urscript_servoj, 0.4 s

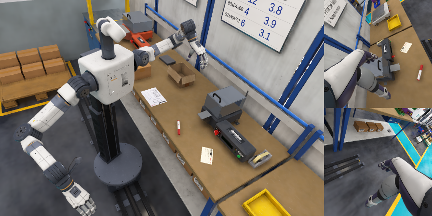R joints -12 64 20 100 72 -66 -11, 469 -518 1028, -3 -1 -100, 98 18 -3, 96, tips 15 -12 123, 21 106 124, 4 106 125, -13 107 122, -28 104 102. L joints 13 89 34 121 95 -99 31, 382 405 1347, 0 0 -100, -100 0 0, 96, tips 15 12 123, 21 -106 124, 4 -106 125, -13 -107 122, -28 -104 102. Torso joints 820. Base. Camera 967 -632 2055, -45 57 -69, 74 67 6
servoj([-0.2081, 1.1205, 0.3479, 1.7422, 1.2573, -1.1462, -0.1864]) # right
rq_move(0) # right
set_thumb([0.015, -0.012, 0.123]) # right
set_index([0.021, 0.106, 0.124]) # right
set_middle([0.004, 0.106, 0.125]) # right
set_ring([-0.013, 0.107, 0.122]) # right
set_little([-0.028, 0.104, 0.102]) # right
servoj([0.2322, 1.5550, 0.5952, 2.1100, 1.6535, -1.7316, 0.5391]) # left
rq_move(0) # left
set_thumb([0.015, 0.012, 0.123]) # left
set_index([0.021, -0.106, 0.124]) # left
set_middle([0.004, -0.106, 0.125]) # left
set_ring([-0.013, -0.107, 0.122]) # left
set_little([-0.028, -0.104, 0.102]) # left
set_torso([0.820])
set_base([0.000, 0.000, 0.0000])

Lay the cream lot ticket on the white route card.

servoj([-0.2099, 1.1195, 0.3502, 1.7432, 1.2571, -1.1458, -0.1866]) # right
servoj([0.2320, 1.5565, 0.5949, 2.1100, 1.6541, -1.7323, 0.5387]) # left
set_base([0.000, 0.000, 0.2384])
